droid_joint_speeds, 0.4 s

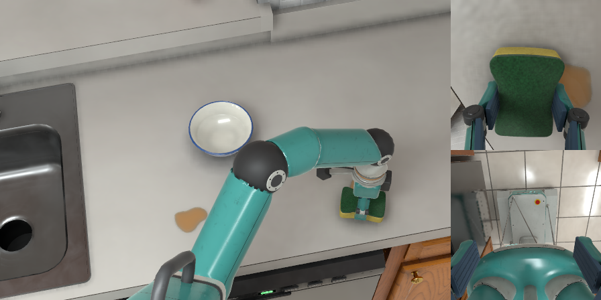R joints -38 30 79 -16 85 41, 439 2 1121, 0 0 -100, 0 -100 0, 96. L joints 26 30 88 -22 55 -35, 479 452 907, 0 0 -100, 34 94 0, 52. Torso joints 530. Camera 122 -222 2311, 5 53 -85, 98 -18 -5

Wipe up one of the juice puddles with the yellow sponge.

[0.00, 0.00, 0.00, 0.00, 0.00, 0.00, 0.00, 0.14, 0.22, -0.51, 0.08, 0.22, -0.27, 0.48, 0.000]
